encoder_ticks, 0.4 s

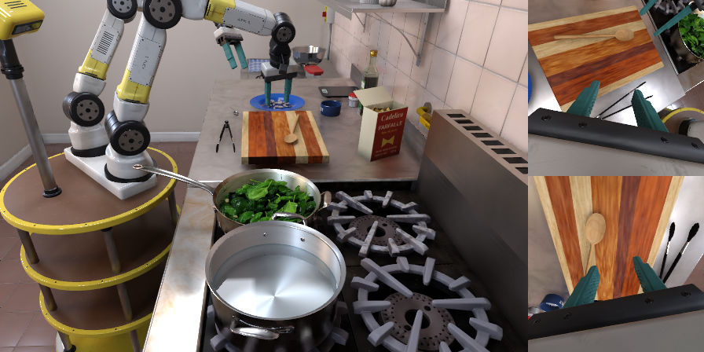R joints 19 12 -13 91 13 69 81, 543 -380 198, 21 23 -95, -87 48 -7, 58. L joints -8 30 19 71 17 76 -59, 597 -132 270, -10 -56 -82, -97 -12 20, 56. Camera -427 -1225 624, 63 59 -50, 68 -73 0
2267,2189,1902,3085,2201,2835,2974,58,1957,2385,2260,2859,2237,2910,1378,56

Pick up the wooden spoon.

2211,2256,1873,3078,2238,2719,3283,49,1982,2526,2336,2711,2247,3005,1137,46
